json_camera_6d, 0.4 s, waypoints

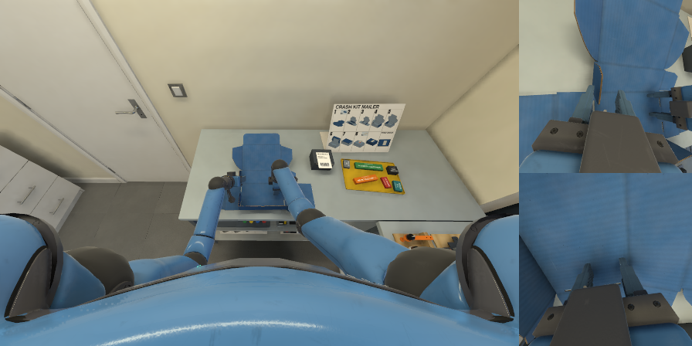R 93 92 995, 0 53 85, -2 -85 53, 50. L -107 30 946, 32 -10 94, 95 2 -32, 41. Base. Head 0 58. Camera 907, 0 -53 -85
{"right": {"position": [0.093, 0.092, 0.995], "rotation": [-1.000, 0.018, -0.014, -0.022, -0.847, 0.532], "gripper": 0.050}, "left": {"position": [-0.107, 0.030, 0.946], "rotation": [-0.016, -0.995, -0.101, 0.948, 0.017, -0.318], "gripper": 0.041}, "base": [0.000, 0.000, 0.000], "head": [0.000, 1.013]}

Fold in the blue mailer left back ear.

{"right": {"position": [0.093, 0.099, 1.002], "rotation": [-1.000, 0.014, -0.015, -0.019, -0.841, 0.540], "gripper": 0.050}, "left": {"position": [-0.107, 0.029, 0.956], "rotation": [0.001, -1.000, 0.011, 0.962, -0.002, -0.272], "gripper": 0.048}, "base": [0.000, 0.000, 0.000], "head": [0.001, 1.013]}
